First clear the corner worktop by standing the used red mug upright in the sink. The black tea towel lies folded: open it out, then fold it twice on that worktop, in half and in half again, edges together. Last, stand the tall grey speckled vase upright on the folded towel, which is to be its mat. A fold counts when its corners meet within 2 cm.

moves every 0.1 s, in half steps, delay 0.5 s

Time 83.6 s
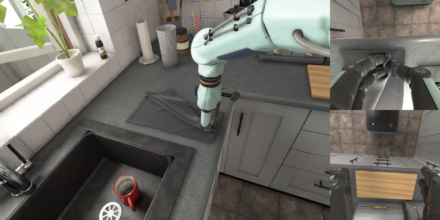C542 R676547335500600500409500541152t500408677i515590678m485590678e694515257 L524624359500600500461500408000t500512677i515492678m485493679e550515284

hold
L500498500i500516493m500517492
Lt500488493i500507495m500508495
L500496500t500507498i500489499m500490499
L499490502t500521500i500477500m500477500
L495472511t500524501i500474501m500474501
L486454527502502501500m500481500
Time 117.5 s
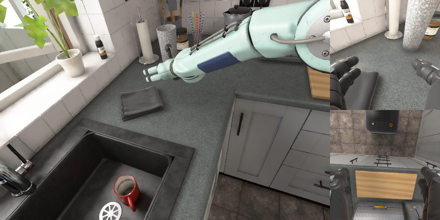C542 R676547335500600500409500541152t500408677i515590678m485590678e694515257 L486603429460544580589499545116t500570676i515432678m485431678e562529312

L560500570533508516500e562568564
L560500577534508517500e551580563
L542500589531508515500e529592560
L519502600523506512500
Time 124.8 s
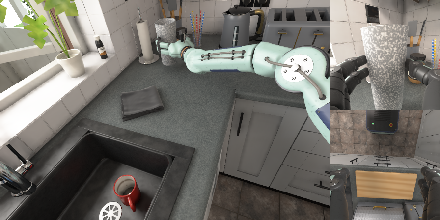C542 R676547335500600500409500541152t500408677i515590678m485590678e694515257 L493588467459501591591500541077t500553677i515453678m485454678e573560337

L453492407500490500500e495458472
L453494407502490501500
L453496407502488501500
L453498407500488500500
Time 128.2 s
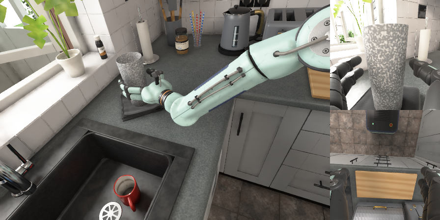C542 R676547335500600500409500541152t500408677i515590678m485590678e694515257 L461596405436501577577500564108t500567677i515437678m485437678e568539323

L550486440e521450464
L560484427e520438451
L566482422e517436441
L564484425e513438438
L553488437e508450444
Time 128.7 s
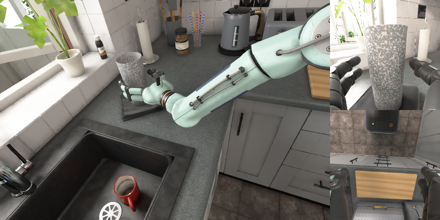C542 R676547335500600500409500541152t500408677i515590678m485590678e694515257 L464596401436501577577500564108t500566677i515436678m485436678e569536321

L538490454e503464458
L523494475e502480477
hold
hold
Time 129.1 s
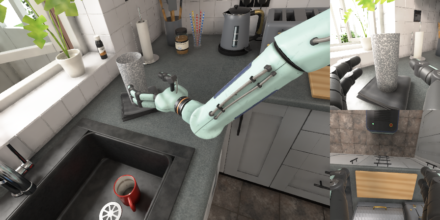C542 R676547335500600500409500541152t500408677i515590678m485590678e694515257 L477592385436501577577500564108t500566677i515436678m485436678e573523309

hold
L500500500
hold
hold
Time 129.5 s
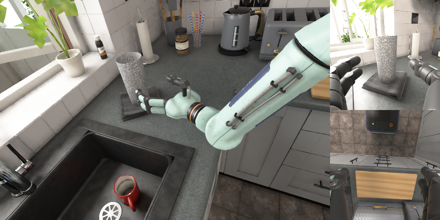C542 R676547335500600500409500541152t500408677i515590678m485590678e694515257 L483591378436501577577500564108t500566677i515436678m485436678e573518303

hold
hold
hold
hold
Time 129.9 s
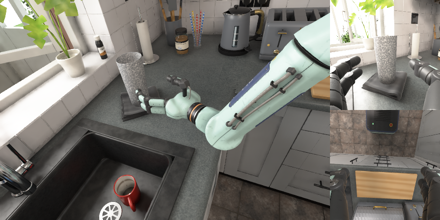C542 R676547335500600500409500541152t500408677i515590678m485590678e694515257 L482591379436501577577500564108t500566677i515436678m485436678e573518304

hold
hold
hold
hold
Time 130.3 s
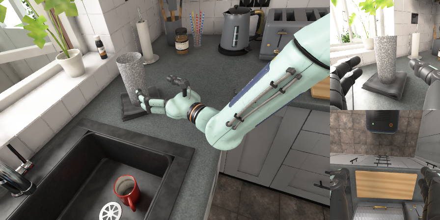C542 R676547335500600500409500541152t500408677i515590678m485590678e694515257 L482591379436501577577500564108t500566677i515436678m485436678e573518304

done
